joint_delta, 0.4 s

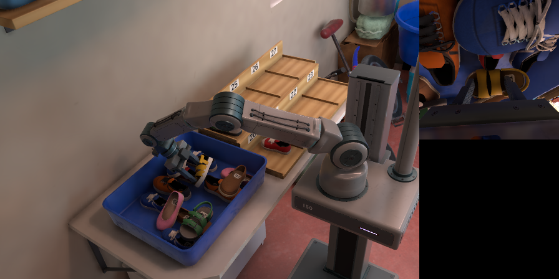R joints 54 61 -28 69 14 90 -3, 227 -488 71, -30 51 -81, -95 -25 19, 62. Torso joints 608. Base. Camera 1026 307 1076, -59 -52 -61, -58 80 -12

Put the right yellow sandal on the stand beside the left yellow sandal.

R500496499507503493502460 B500500500
